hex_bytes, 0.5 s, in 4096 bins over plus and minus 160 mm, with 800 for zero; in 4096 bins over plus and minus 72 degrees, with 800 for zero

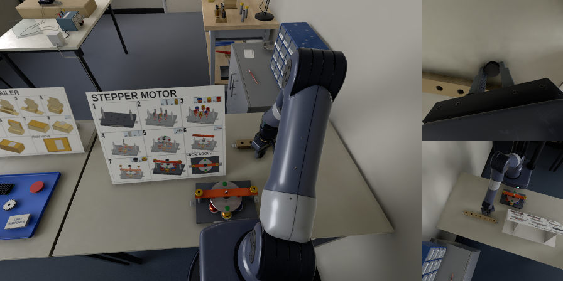R 227 743 483, 0 100 -1, -83 0 -56, 30. Base. Head -3 53. Camera 758, 0 80 60, 100 0 0

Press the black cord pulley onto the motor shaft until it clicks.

8308886737FE8047EBD39800800800800800
